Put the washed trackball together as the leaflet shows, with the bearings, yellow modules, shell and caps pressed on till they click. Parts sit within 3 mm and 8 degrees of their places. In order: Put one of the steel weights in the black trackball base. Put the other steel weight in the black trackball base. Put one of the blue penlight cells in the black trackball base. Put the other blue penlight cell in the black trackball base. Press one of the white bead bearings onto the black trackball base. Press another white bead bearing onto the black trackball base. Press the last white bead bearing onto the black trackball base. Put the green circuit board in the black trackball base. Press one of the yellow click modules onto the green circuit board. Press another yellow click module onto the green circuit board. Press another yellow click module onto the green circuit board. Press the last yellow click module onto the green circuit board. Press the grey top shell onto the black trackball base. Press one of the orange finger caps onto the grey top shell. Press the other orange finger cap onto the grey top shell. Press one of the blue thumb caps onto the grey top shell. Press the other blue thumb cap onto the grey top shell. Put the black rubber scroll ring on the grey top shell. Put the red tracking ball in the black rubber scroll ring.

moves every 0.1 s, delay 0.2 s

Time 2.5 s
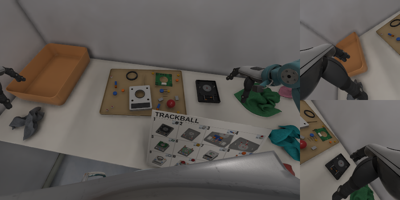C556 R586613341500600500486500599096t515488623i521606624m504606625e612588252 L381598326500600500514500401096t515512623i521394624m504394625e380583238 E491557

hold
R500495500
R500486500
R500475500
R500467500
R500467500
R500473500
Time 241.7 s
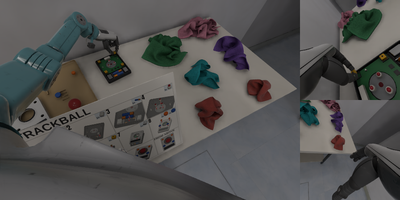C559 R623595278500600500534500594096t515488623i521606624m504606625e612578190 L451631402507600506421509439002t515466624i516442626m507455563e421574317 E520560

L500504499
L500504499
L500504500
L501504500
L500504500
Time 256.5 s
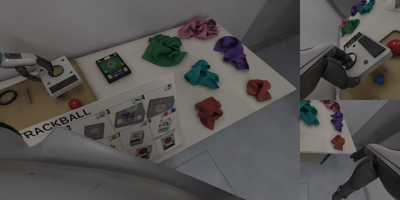C559 R623595278500600500534500594096t515488623i521606624m504606625e612578190 L393614350509599506421511440033t516477624i523429625m507430625e373566265 E520560

L539499532501502499500
L540500530
L540500529501502499500
L541500528
L542500527501501499500
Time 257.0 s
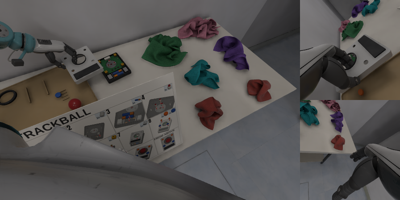C559 R623595278500600500534500594096t515488623i521606624m504606625e612578190 L414614367510599506419511443033t516477624i523429625m507430625e377563283 E520560

L543500525501502500500
L539500521
L532502517501501499500
L522506511500501499500
L512510506
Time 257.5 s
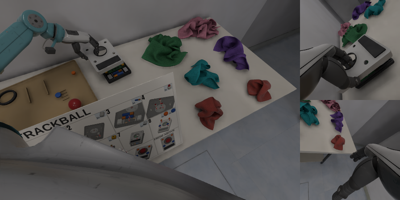C559 R623595278500600500534500594096t515488623i521606624m504606625e612578190 L434615379510599506417512445033t516477624i523429625m507430625e388570297 E520560

L505509503
L501507501
hold
hold
hold
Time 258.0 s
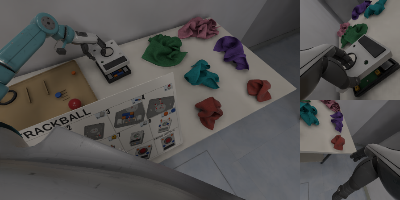C559 R623595278500600500534500594096t515488623i521606624m504606625e612578190 L437618381510599506417512445033t516477624i523429625m507430625e392572299 E520560

L500503500
L500507500499500499500
L500512500498500499500
L500515500498500499500
L500517500497500499500
